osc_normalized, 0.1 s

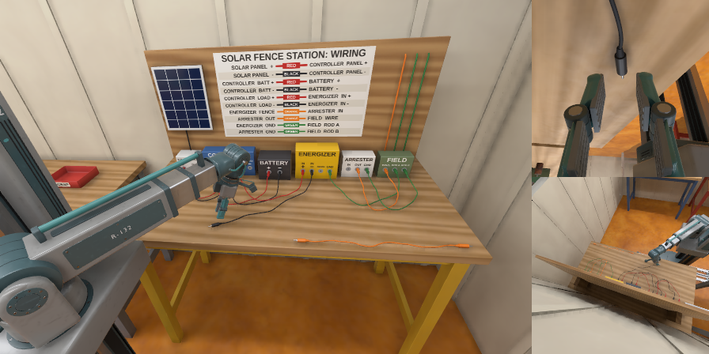R 314 429 63, -34 -14 -93, 39 -92 0, 28. Base. Camera 596 -264 673, -13 83 -54, 99 12 -5

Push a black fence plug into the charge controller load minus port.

[-0.039, -0.014, -0.064, 0.001, 0.000, 0.014, 0.43, 0.000, 0.000, 0.000]
